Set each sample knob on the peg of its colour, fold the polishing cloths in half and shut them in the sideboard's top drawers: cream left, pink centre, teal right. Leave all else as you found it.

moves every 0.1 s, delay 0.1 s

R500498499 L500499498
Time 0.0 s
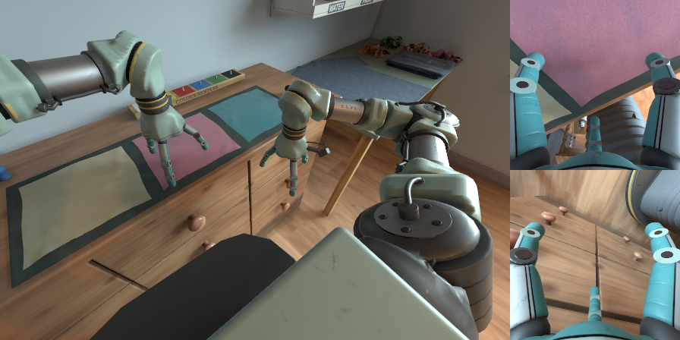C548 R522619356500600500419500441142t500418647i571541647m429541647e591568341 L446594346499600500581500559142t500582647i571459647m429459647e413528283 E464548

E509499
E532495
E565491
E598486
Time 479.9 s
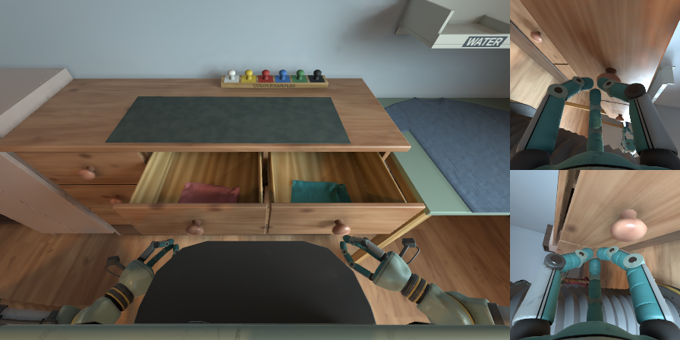C550 R564646302436523574508597476007t500488646i510506646m490505646e640574246 L436655304541537583482414547007t500512647i510495647m490495647e360586257 E500550

R507527501494509495500 L531502501499507499500
R504518501496506497500 L521501501499505499500
R502509500 L511500500
R501503499499502499500
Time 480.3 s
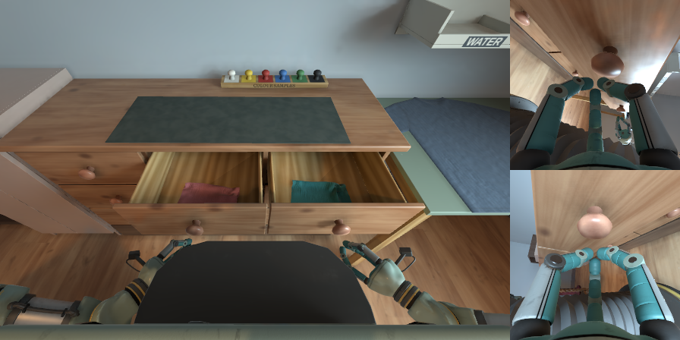C550 R568656302447531579510595469007t500488646i510506646m490505646e639580247 L448656305548538579486415550007t500512647i510495647m490495647e364591261 E500550

hold
hold
hold
hold
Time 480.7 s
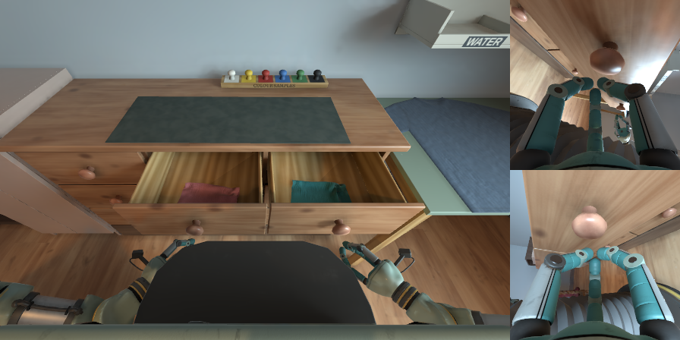C550 R568657302448533579510594468007t500488646i510506646m490505646e638581247 L449656305549538578486415551007t500512647i510495647m490495647e364591262 E500550

hold
L499499500
R499499500 L498499500
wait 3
R499499505 L500500503
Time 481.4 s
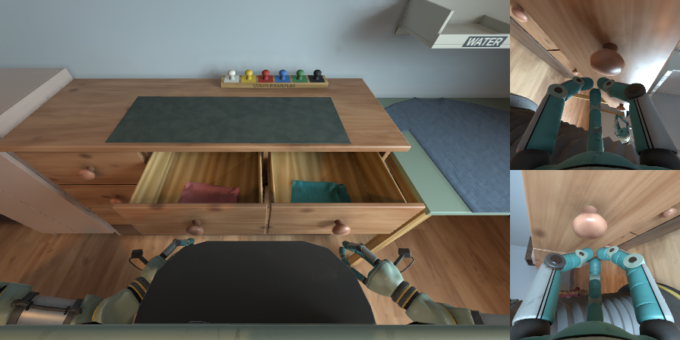C550 R568657302448533579510594468007t500488646i510506646m490505646e638581247 L449656305549538578486415551007t500512647i510495647m490495647e364591262 E500550

R499499511 L500500506
R499499516 L501501509
R500499518 L500501510e503500509
R500499516 L500501511
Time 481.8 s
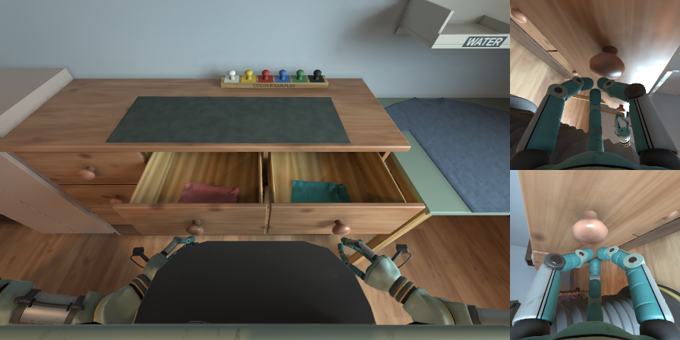C550 R568657306448533579510594468007t500488646i510506646m490505646e638581248 L449657307549538578486415550007t500512647i510495647m490495647e364591263 E500550

R500499514 L500500511501500500500
R500499514 L500499513
R500499519501501499500t500497501 L500499517502499501500
R500499524t500496502 L500499523t500504502
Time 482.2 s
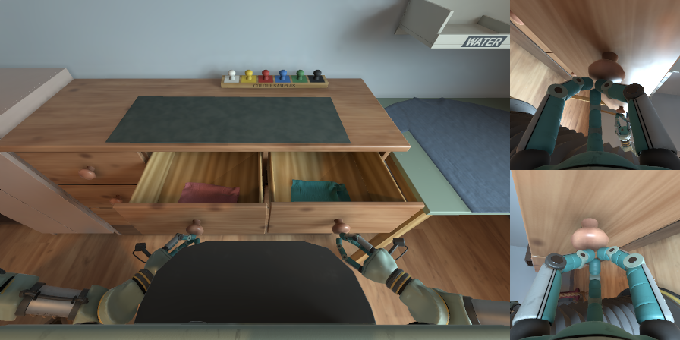C550 R568657311448532579510594468005t500491645i510506646m490505646e638582250 L449657311550538578486415550004t500508645i510495647m490495647e365591266 E500550

R500500528501501499500t500495502 L500499528502498501500t500506503
R500499532501501499500t500495503 L500499532502498501500t500507503
R500499535501502498500t500494503e495505516 L500499535502498502500t500508504
R500499537501502498500 L500498538502498502500t500509504
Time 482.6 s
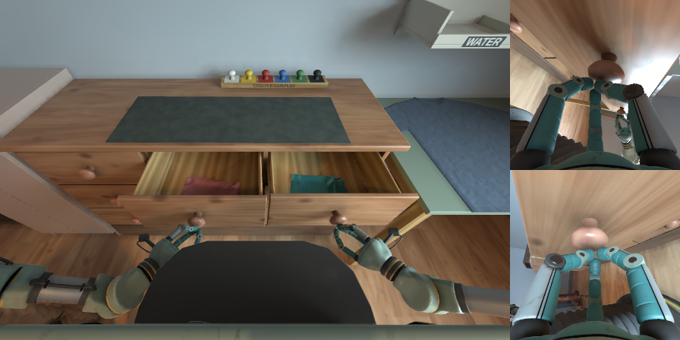C550 R568658319449532580511594469006t500490645i510506646m490505646e637583252 L449657318548537580486414548004t500508645i510495647m490495647e366591268 E500550

R500498539502502498500t500494503 L500498540503499502500t500510504
R500498540 L499497541503499502500t500510504
R500498541502502498500t500494503 L499497542503498502500t500511504e509499521
R500498541t500493503 L499497542503498502500t500511504e510499521
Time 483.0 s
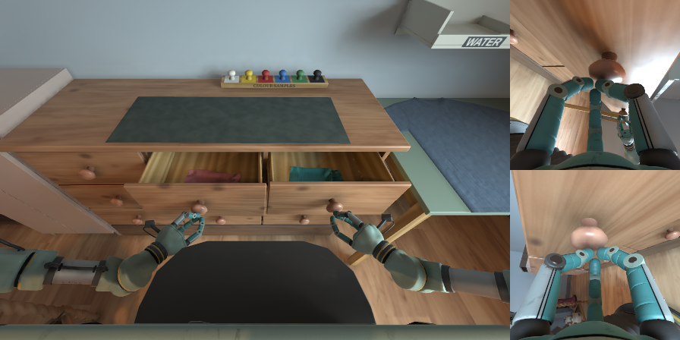C550 R568658330451532581512595470006t500489646i510506646m490505646e635585257 L449658330546536581487412546005t500509645i510495647m490495647e368591273 E500550

R501498541502502498500 L500497542504498501500e511500521
R500497540 L500497541504498501500t500511505
R500496539502502499500 L500496540504498501500t500511505
R500496537 L500497537503498502500t500512505
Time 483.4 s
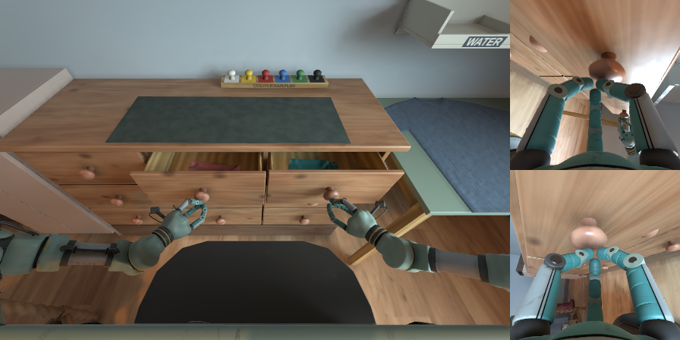C550 R568658343453532582513595471007t500489646i510506646m490505646e633588262 L449658342544534583488411544006t500511646i510495647m490495647e371591279 E500550

R500496536502502498500t500493503 L500497536503498502500
R500497533 L500496533
R500497531 L499497531503499501500
R500497528501501499500t500492503 L499496528503499501500
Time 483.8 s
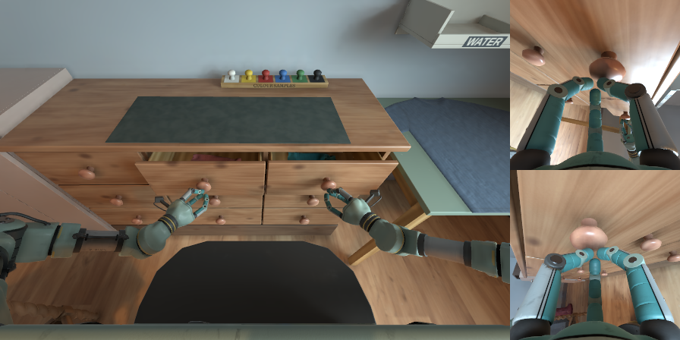C550 R568658353454532583515595472007t500489646i510506646m490505646e630590267 L449658353542533584488410542007t500512647i510495647m490495647e374592283 E500550

R500496526501501499500 L499496527e510499515
R500496523 L500496524502498501500
R500496520502501499500t500492503 L500497521
R500496517 L500497518502499501500
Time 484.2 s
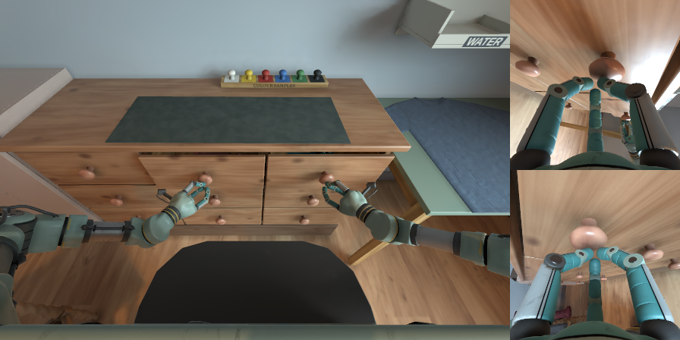C550 R568658360455532583515595472007t500489646i510506646m490505646e628591271 L449658360541532585489409540008t500513647i510495647m490495647e377592287 E500550

R500496514e494501511 L500496515
R500496512 L500496512
R500497510501501500500 L500496510
R500497508t500492503 L500496508
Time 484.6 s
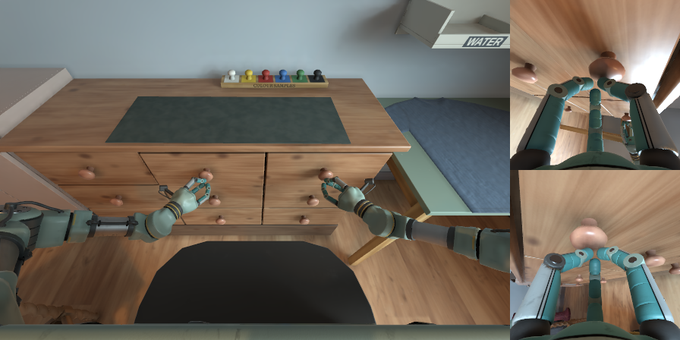C550 R568658364456531584516595473007t500489646i510506646m490505646e626592274 L449658364540532586489409539008t500513647i510495647m490495647e379592289 E500550

R500497507t500491503 L500496507501499500500t500509503
L500496506
R500496505 Lt500508503
L499497505
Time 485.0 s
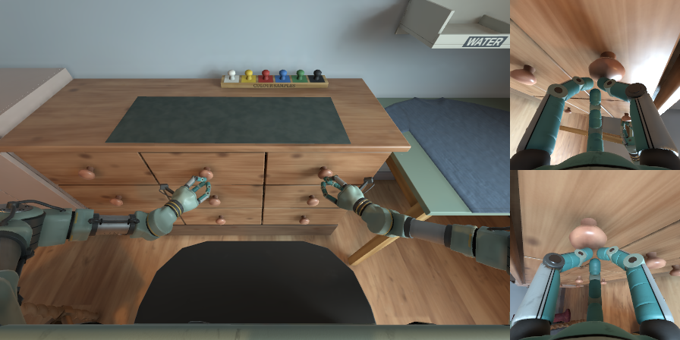C550 R568658366456531584515595473008t500488646i510506646m490505646e625592275 L449658366540532586489409539008t500513647i510495647m490495647e379592290 E500550

R500496505t500492504 L499497505
hold
L500497504
R500497506 L500497505t500507503
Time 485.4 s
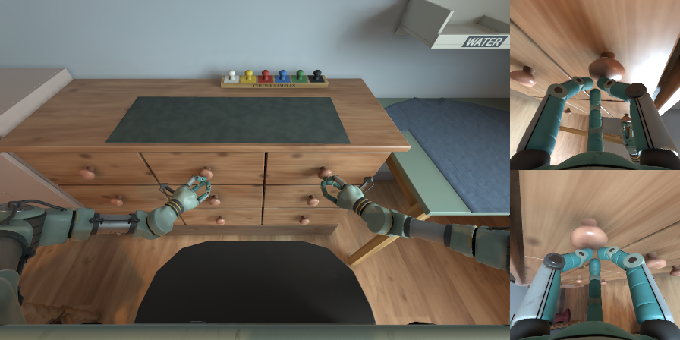C550 R568658366456531584515595473007t500489646i510506646m490505646e625592275 L449658366540532586489408539008t500513647i510495647m490495647e379592290 E500550

hold
Rt500490504
hold
R500497506
hold
Rt500489504
hold
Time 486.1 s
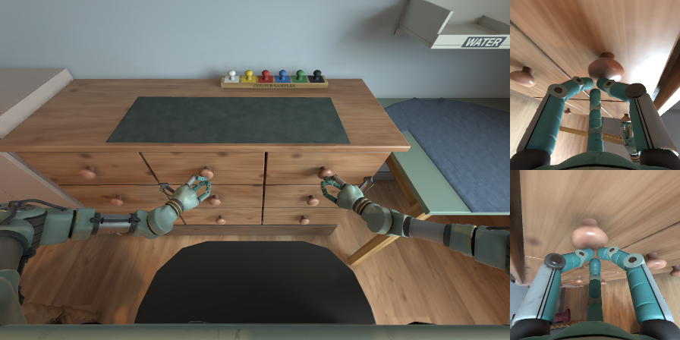C550 R568658367456531584515595473007t500489646i510506646m490505646e625592276 L449658367540531586489408539007t500512646i510495647m490495647e380592291 E500550

Lt500507504
Rt500489505
hold
Lt500508503
R501497504 L500498502
R501497502 L499498499
R502497495t500487504i501501500m498501500 L498497492t500510503i502499500m499499500
R503496486t500487504 L497496484
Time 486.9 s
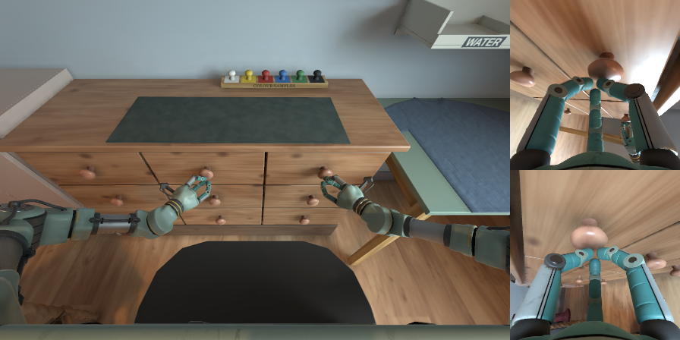C550 R568658366456531584515595473007t500489646i510506646m490505646e625592275 L449658367540531586489408539007t500511647i510495647m490495647e379592291 E500550

R505494476t500482503i506503500m494504500 L496495474t500514502i506496500m494496500
R507494467t500487501 L493495466t500507500
R508494462t500499497i507504500m493504500 L491494462t500501498i506496500m494496500
R510492462t500499497i510506500m489506500 L488492462t500504498i511494500m489494500e484494481
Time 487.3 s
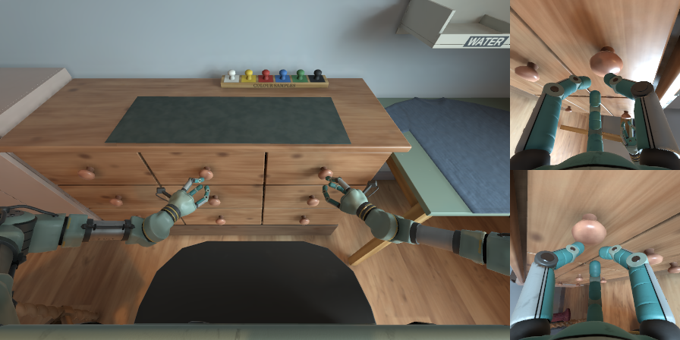C550 R569657359456531584515595473025t500471650i514508646m486508646e628591270 L447657359539531586489408538022t500525649i514492647m486492647e376592285 E500550

R510491463t500502497i507504500m493504500 L487492463t500502498i507496500m493496500
R510490464t500492499i512507500m488507500 L487491465t500510499i511494500m489493500
R510491464t500496499i506504500m494503500 L486491465t500504500i505497500m496497500
R510490464t500489500i511507500m489506500 L486491464t500510500i510494500m490494500
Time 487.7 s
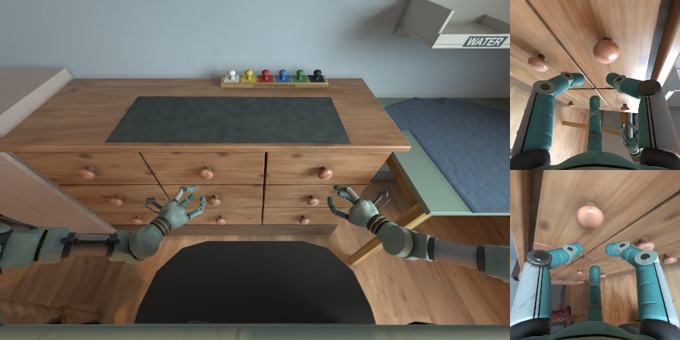C550 R572655348456531585515595473040t500471647i524514646m476514646e633587263 L443654348539531586489408538039t500528647i524486647m476486647e370589279 E500550

R510490464t500495500i505503500m495503500 L486491464t500505500i505497500m495497500
R510490464t500488500i511506500m489506500 L486491464t500512500i511494500m489494500
R510491465t500494500i505503500m495503500 L487491465t500505500i504498500m495498500
R509492468t500488500i511506500m489507500 L488492468t500511500i510494500m490495500
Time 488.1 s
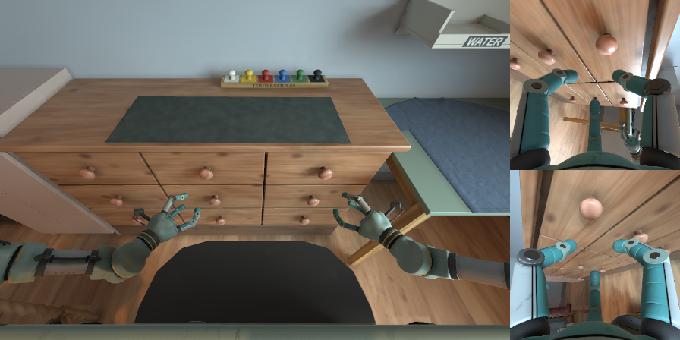C550 R576652337456531585515595473062t500461646i533519646m466519647e637581256 L439652337539531586489408538059t500538647i533481647m468481647e365587271 E500550

R507493474t500495500i505503500m495503500 L490493473t500505500i505497500m495497500e491491486
R506495481t500489500i511506500m489506500 L493495481t500512500i511494500m489494500
R503497488t500483500i515509500m485509500 L495497488t500517500i515491500m485491500
R502498494t500482500i516509500m484509500 Lt500520500i518490500m482490500
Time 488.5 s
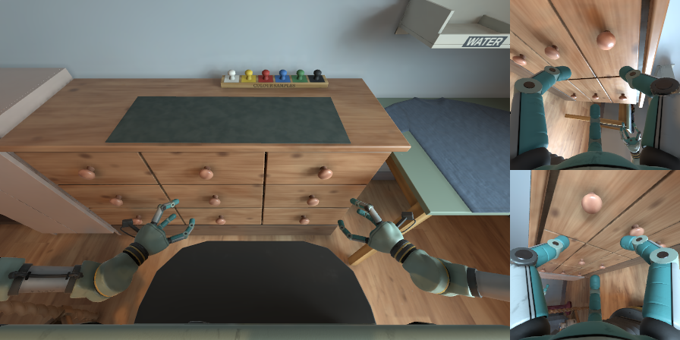C550 R578650328456531584515595473083t500450647i543525646m457525647e639577251 L436650328539531586489408538080t500548647i541476647m459476647e362584266 E500550

L499498497
hold
hold
hold
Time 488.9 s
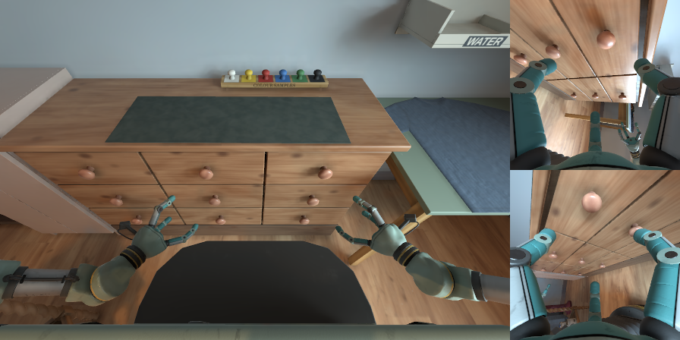C550 R579650326456531584515595473118t500433647i558533647m442533647e639576250 L435649326540531586489408538119t500568647i558467647m442467647e361583265 E500550

hold
hold
hold
hold
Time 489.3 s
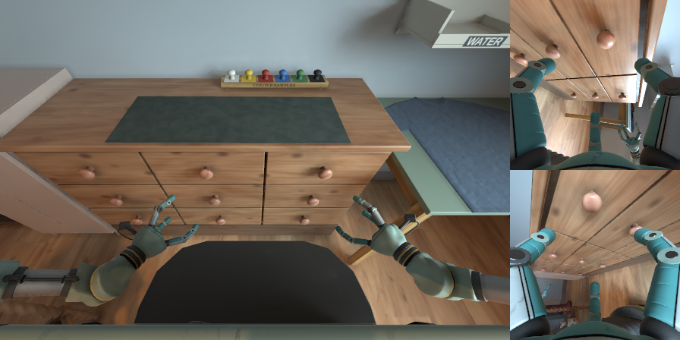C550 R579650326456531584515595473119t500432647i558534647m441534647e639576250 L435649326540531586489408538120t500568647i559466647m441466647e361583265 E500550

hold
hold
hold
hold
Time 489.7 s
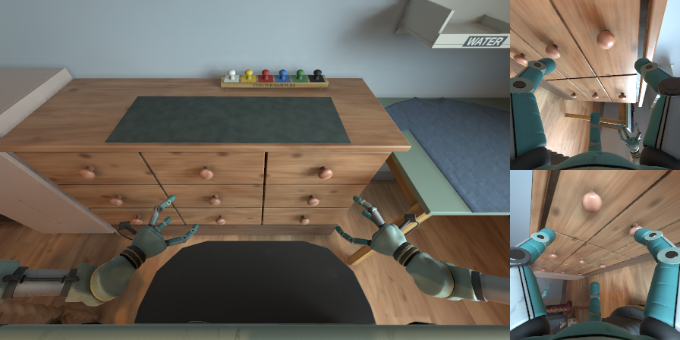C550 R579650326456531584515595473119t500432647i558534647m441534647e639576250 L435649326540531586489408538120t500568647i559466647m441466647e361583265 E500550

hold
hold
hold
hold
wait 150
done
